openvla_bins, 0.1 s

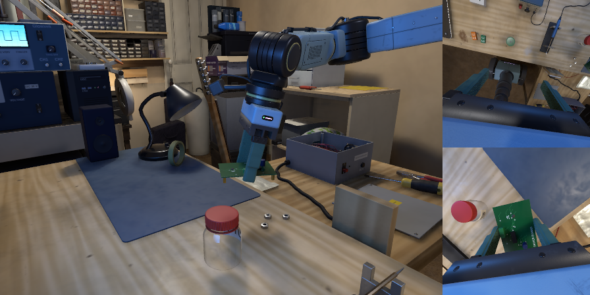R 46 37 548, -21 94 26, -9 -29 95, 69. L 337 -146 125, 2 96 29, -55 -23 80, 110. Camera 303, -2 -96 -29

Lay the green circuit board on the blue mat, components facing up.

117 125 142 128 130 129 142 128 128 128 128 128 128 255
